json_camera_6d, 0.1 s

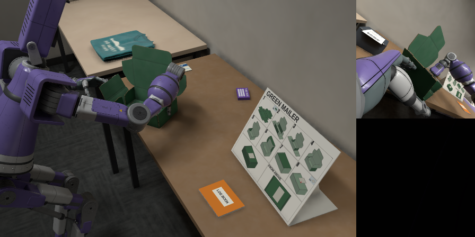R -51 -24 1798, 28 86 42, -81 -2 58, 4, tips 15 37 124, 21 56 124, 5 57 124, -12 56 122. L -381 -139 1891, 63 54 -55, -77 52 -37, 96, tips 15 12 123, 21 -98 126, 4 -106 125, -12 -107 121. Base. Camera 1818, -7 -82 -57
{"right": {"position": [-0.051, -0.024, 1.798], "rotation": [-0.509, 0.507, -0.696, -0.814, -0.021, 0.580], "gripper": 0.004, "thumb": [0.015, 0.037, 0.124], "index": [0.021, 0.056, 0.124], "middle": [0.005, 0.057, 0.124], "ring": [-0.012, 0.056, 0.122]}, "left": {"position": [-0.381, -0.139, 1.891], "rotation": [-0.088, -0.660, -0.746, -0.771, 0.520, -0.368], "gripper": 0.096, "thumb": [0.015, 0.012, 0.123], "index": [0.021, -0.098, 0.126], "middle": [0.004, -0.106, 0.125], "ring": [-0.012, -0.107, 0.121]}, "base": [0.000, 0.000, 0.000]}

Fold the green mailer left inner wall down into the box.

{"right": {"position": [-0.050, -0.022, 1.799], "rotation": [-0.510, 0.504, -0.697, -0.810, -0.008, 0.586], "gripper": 0.000, "thumb": [0.019, 0.075, 0.103], "index": [0.020, 0.036, 0.115], "middle": [0.005, 0.051, 0.122], "ring": [-0.012, 0.051, 0.120]}, "left": {"position": [-0.378, -0.139, 1.889], "rotation": [-0.088, -0.658, -0.748, -0.770, 0.521, -0.367], "gripper": 0.096, "thumb": [0.015, 0.012, 0.123], "index": [0.021, -0.098, 0.126], "middle": [0.004, -0.106, 0.125], "ring": [-0.012, -0.107, 0.121]}, "base": [0.000, 0.000, 0.000]}
